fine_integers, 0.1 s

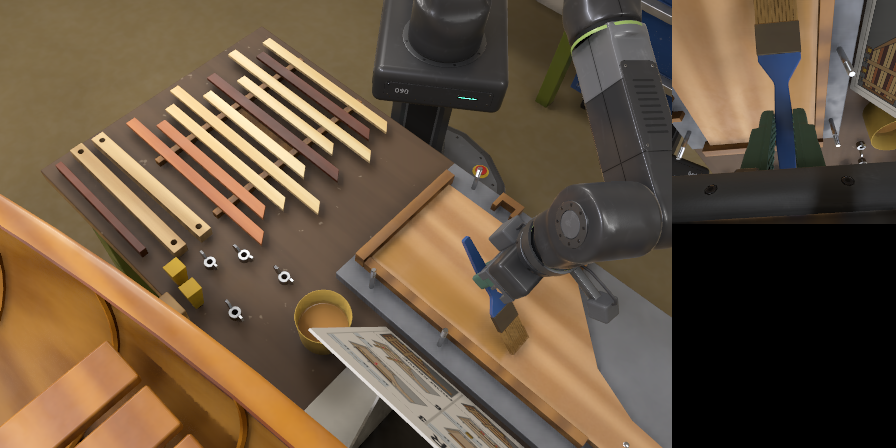R 649 63 136, -19 -27 -94, 80 -60 0, 15. Base. Camera 1040 -97 846, -52 -6 -85, -14 99 2
64901,6344,13578,26386,13270,-4461,1471,0,0,0

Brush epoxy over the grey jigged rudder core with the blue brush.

62577,3552,13525,26396,13274,-4539,0,-16,-11,-1
